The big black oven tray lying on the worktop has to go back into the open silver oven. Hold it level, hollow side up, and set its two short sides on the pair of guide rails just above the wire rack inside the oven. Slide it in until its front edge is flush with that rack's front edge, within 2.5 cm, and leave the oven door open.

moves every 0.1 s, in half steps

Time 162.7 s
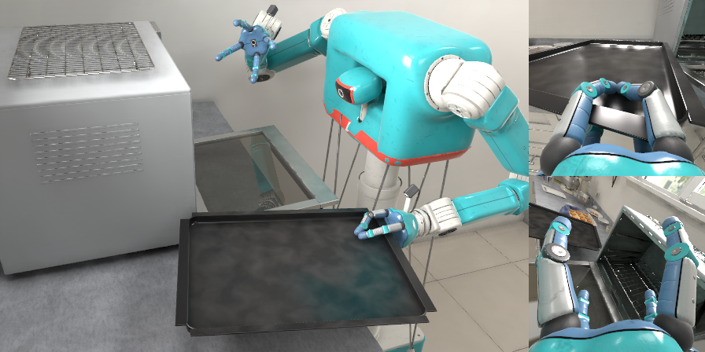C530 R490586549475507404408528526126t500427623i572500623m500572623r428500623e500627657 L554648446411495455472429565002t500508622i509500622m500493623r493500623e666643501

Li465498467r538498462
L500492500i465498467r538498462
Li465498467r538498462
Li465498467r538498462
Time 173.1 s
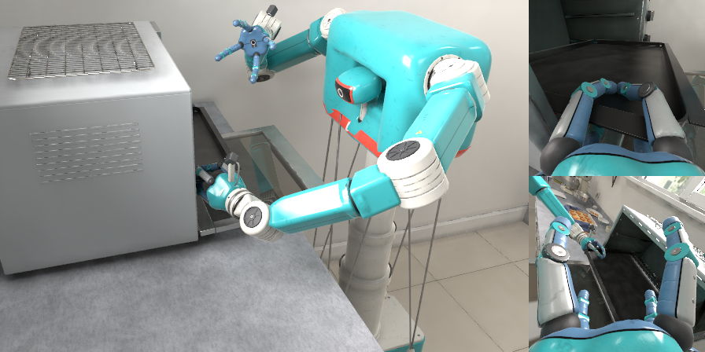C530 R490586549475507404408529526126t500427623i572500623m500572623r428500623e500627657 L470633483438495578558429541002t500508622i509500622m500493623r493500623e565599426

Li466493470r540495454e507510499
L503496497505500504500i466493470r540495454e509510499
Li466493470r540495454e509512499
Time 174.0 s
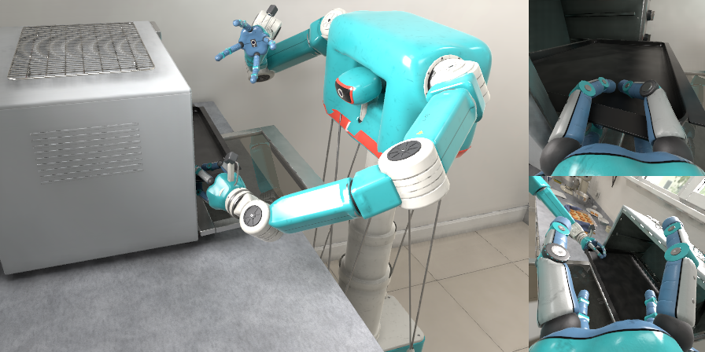C530 R490586549475507404408528526126t500427623i572500623m500572623r428500623e500627657 L470633483438495578557429541009t500512623i512500623m500489623r489500623e565599426

Lt500501499i501500499m500499499r499500499
hold
Lt500508500i508500500m500491500r491500500
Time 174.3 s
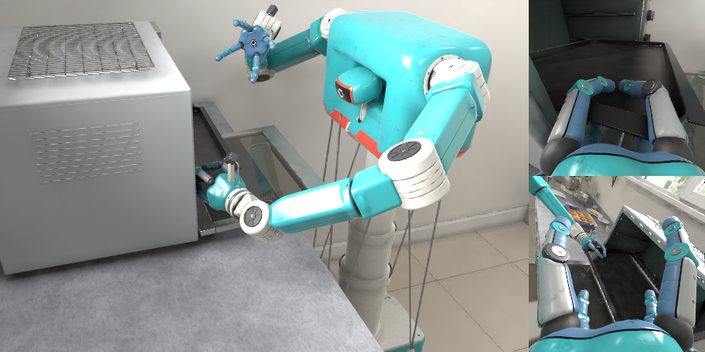C530 R490586549475507404408528526126t500427623i572500623m500572623r428500623e500627657 L471633483438495578557428541011t500513622i513500622m500489622r489500622e565599426

Lt500519500i519500500m500483500r483500500
Lt500524500i520500501m500481501r481500501
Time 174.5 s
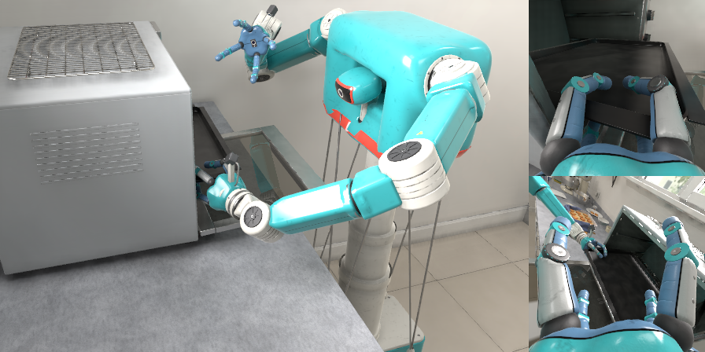C530 R490586549475507404408528526126t500427623i572500623m500572623r428500623e500627657 L471633483438495578557428541030t500524623i522500622m500480623r480500623e565599426

Lt500522499i514500501
Lt500515499i506500501
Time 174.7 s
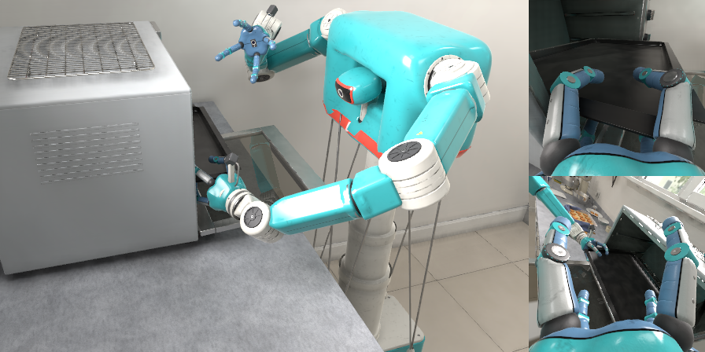C530 R490586549475507404408529526126t500427623i572500623m500572623r428500623e500627657 L471633483438495578557428541053t500538622i531500623m500471623r471500623e565599426

Lt500508499
Lt500502500
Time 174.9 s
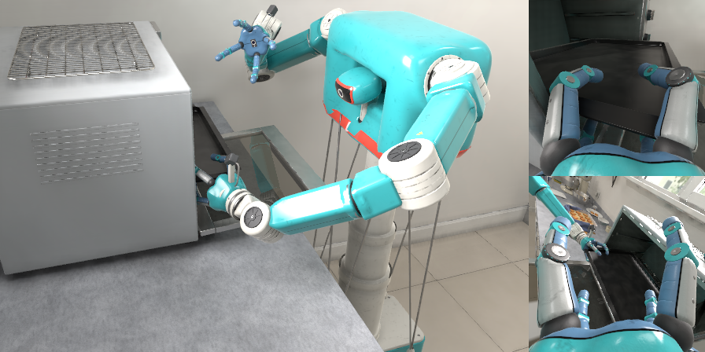C530 R490586549475507404408528526126t500427623i572500623m500572623r428500623e500627657 L471633483438495578557428541060t500542622i531500623m500469623r469500623e565599426

Lt500498500
Lt500496501
Lt500494501
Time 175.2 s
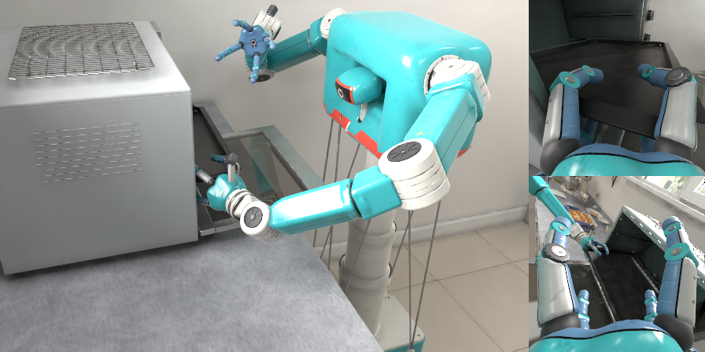C530 R490586549475507404408528526126t500427623i572500623m500572623r428500623e500627657 L471633483438495578557429541057t500540622i531500623m500469623r469500623e565599426

Lt500494501
Lt500494501
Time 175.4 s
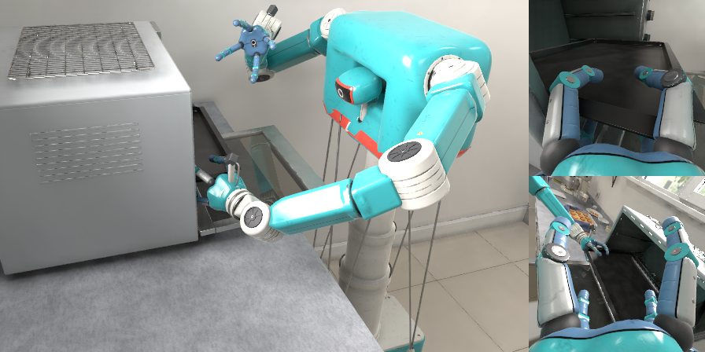C530 R490586549475507404408528526126t500427623i572500623m500572623r428500623e500627657 L471633483438495578557429541053t500536623i531500623m500469623r469500623e565599426

Lt500495501
Lt500496501
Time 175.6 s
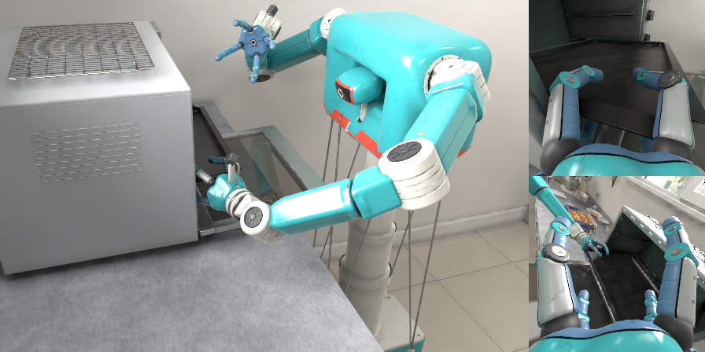C530 R490586549475507404408528526126t500427623i572500623m500572623r428500623e500627657 L471633483438495578557428541050t500533623i531500623m500469623r469500623e565599426

Lt500508500i509500500m500490500r490500500
Lt500515500i513500500m500487500r487500500
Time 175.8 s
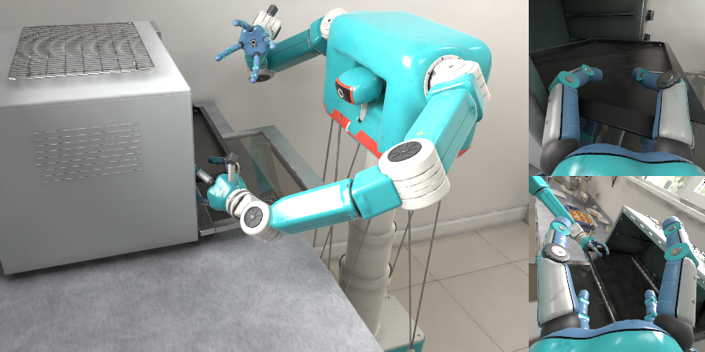C530 R490586549475507404408528526126t500427623i572500623m500572623r428500623e500627657 L471633483438495578557428541057t500536624i534500623m500466623r466500624e565599426

L502496501t500517499
Lt500512499
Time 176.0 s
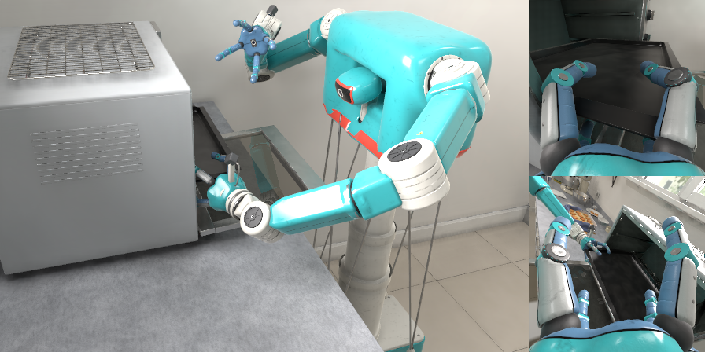C530 R490586549475507404408528526126t500427623i572500623m500572623r428500623e500627657 L471633483438495578557429541075t500547623i542500623m500458623r458500623e565599426

Lt500507499
hold
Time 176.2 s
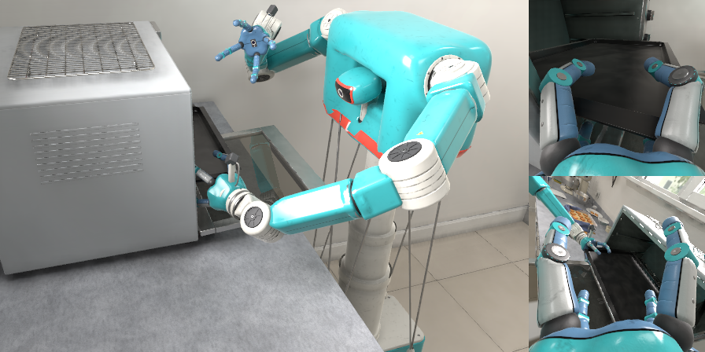C530 R490586549475507404408528526126t500427623i572500623m500572623r428500623e500627657 L471633483438495578557429541081t500551623i544500623m500457623r457500623e565599426

L506496500t500503500i504500500m500497500r497500500
L517496505t500498501
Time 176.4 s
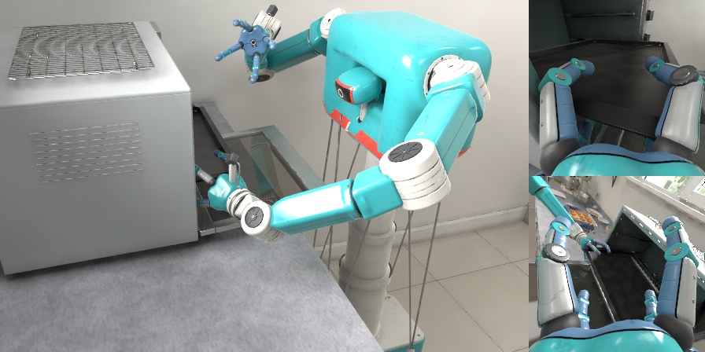C530 R490586549475507404408529526126t500427623i572500623m500572623r428500623e500627657 L472633483438495578557429541083t500552623i545500623m500456623r456500623e566599426

L537494509t500496501
L559494514496498498500i501500500
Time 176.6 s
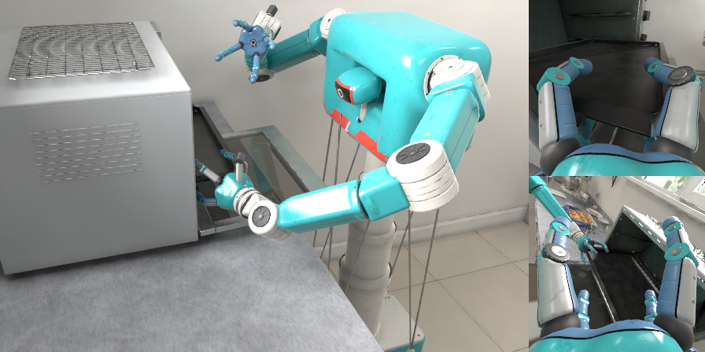C530 R490586549475507404408529526126t500427623i572500623m500572623r428500623e500627657 L476633484438496578557429541081t500549623i547500623m500454623r454500623e569599424

L578494515493496495500t500496500
L593492517490494492500
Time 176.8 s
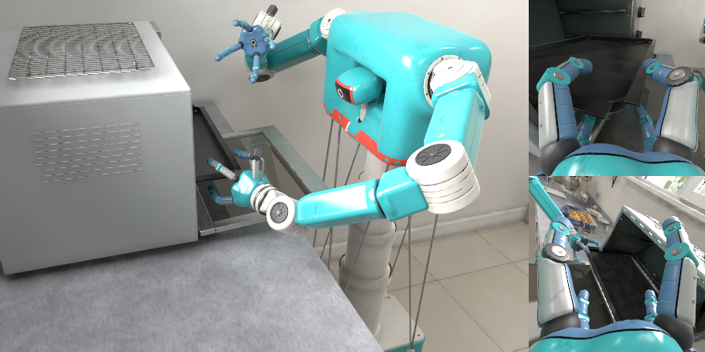C530 R490586549475507404408528526126t500427623i572500623m500572623r428500623e500627657 L485633485436499577554429544080t500547623i547500623m500454623r454500623e575597421

L592492519487492490500t500499500i499500500m500501500r501500500
L579492524484492487500t500492499i487500498m500513498r513500498
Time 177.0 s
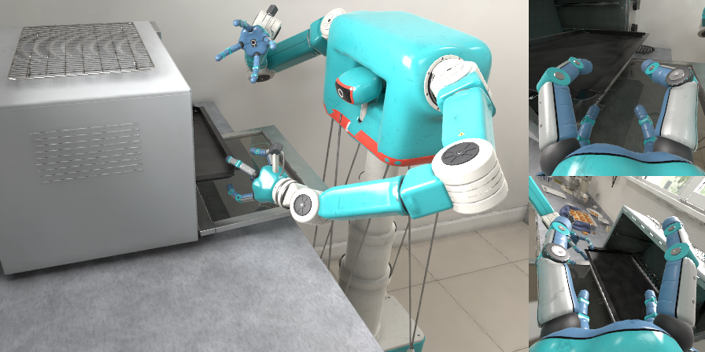C530 R490586549475507404408528526126t500427623i572500623m500572623r428500623e500627657 L494633487434506575550429550079t500547623i546500623m500454623r455500623e584595417

L555490529483490484500t500498500i498500500m500502500r502500500
L527488535480488481500t500495500i495500500m500505500r505500500
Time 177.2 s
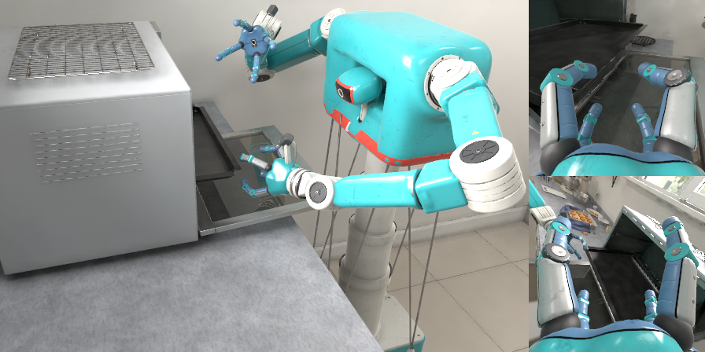C530 R490586549475507404408528526126t500427623i572500623m500572623r428500623e500627657 L499632490431516571543430557069t500543623i541500623m500460623r460500623e590593416

L509490541479488478500t500490501i491500501m500509501r509500501
L500490546478488476500t500488500i488500500m500512500r512500500e495542507
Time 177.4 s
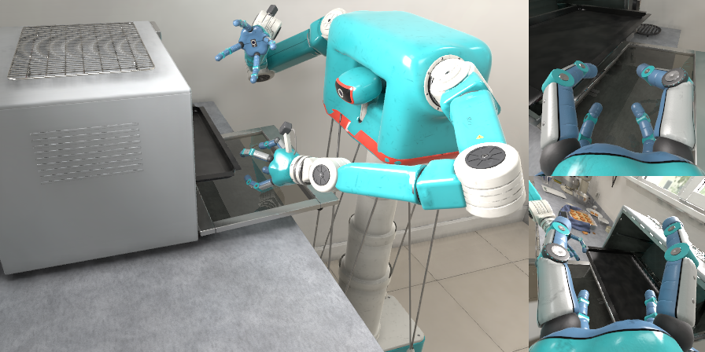C530 R490586549475507404408528526126t500427623i572500623m500572623r428500623e500627657 L500632495430527566534431564061t500538624i537500623m500463623r464500623e592595416

L495492543478488474500t500488500i488500500m500512500r512500500e473542513
L489490543477486473500t500487500i487500500m500512500r512500500
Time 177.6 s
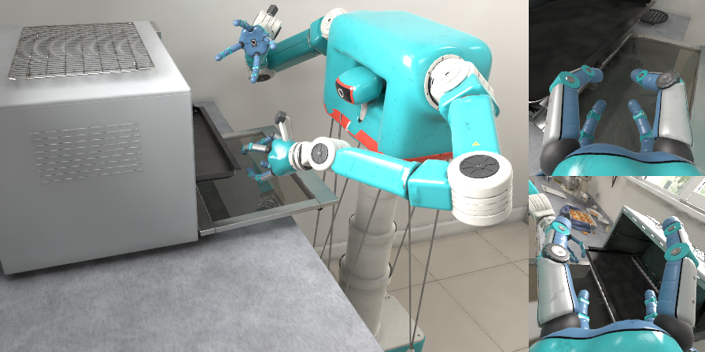C530 R490586549475507404408528526126t500427623i572500623m500572623r428500623e500627657 L499631499431540560524434571046t500531623i530500623m500471623r471500623e589600417

L483492545478486474500t500487500i488500500m500512500r512500500
L478492547478486474500t500493499i494500499m500506499r506500499
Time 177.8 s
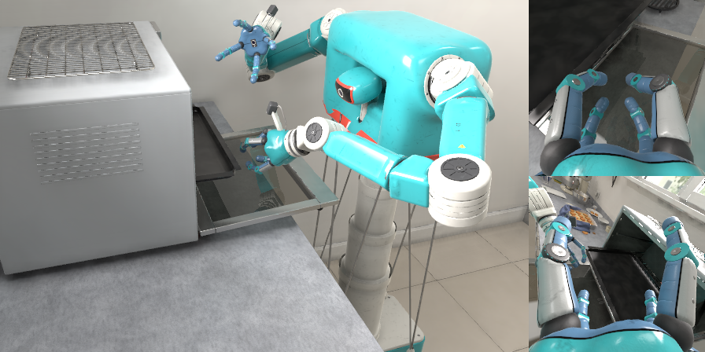C530 R490586549475507404408528526126t500427623i572500623m500572623r428500623e500627657 L497631504432550553515438577032t500522624i523500624m500477624r477500624e582603419

L476496548478486474500t500490496i485500494m500516494r516500494
L474496548479486472500t500495500i495500500m500506500r506500500
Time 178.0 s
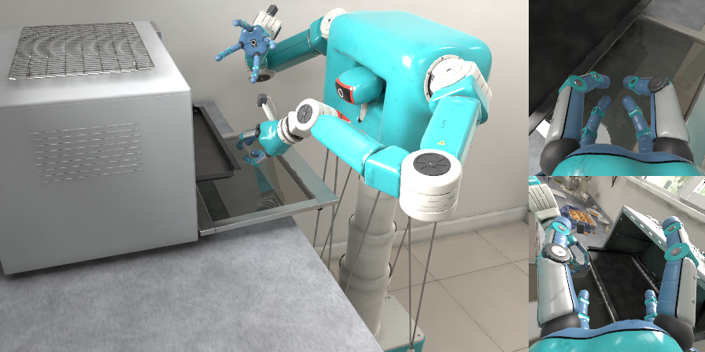C530 R490586549475507404408528526126t500427623i572500623m500572623r428500623e500627657 L494631509435561546505443582021t500518622i518500621m500483621r483500621e572603424

L473496545482486475500t500497501i492500501m500503501r503500501
L469496539483490478500t500499502i500500503m500500503r500500503
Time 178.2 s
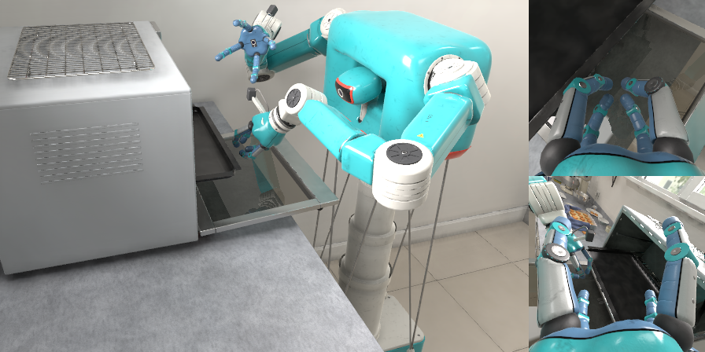C530 R490586549475507404408528526126t500427623i572500623m500572623r428500623e500627657 L491631514439570539496449586019t500517623i516500623m500484623r484500623e561602429

L465496527488494482500t500496501i497500501m500503501r503500501
L457494515492496488500t500496498i494500497m500506497r506500497
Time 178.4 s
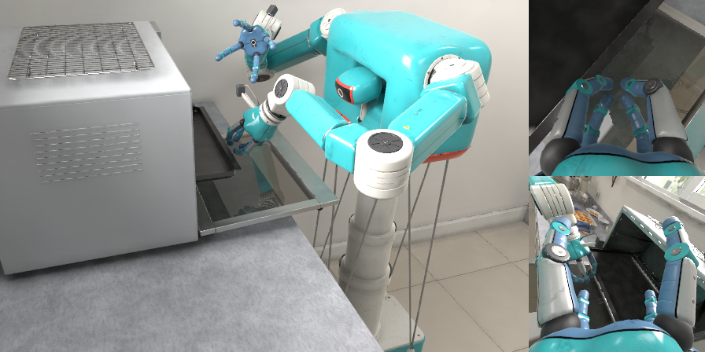C530 R490586549475507404408528526126t500427623i572500623m500572623r428500623e500627657 L487631516443575535491453588016t500515623i515500623m500485623r485500624e554599434

L448496500494498493500t500486493i481500489m500519489r519500489
L436496488t500496498i496500498m500505497r506500497
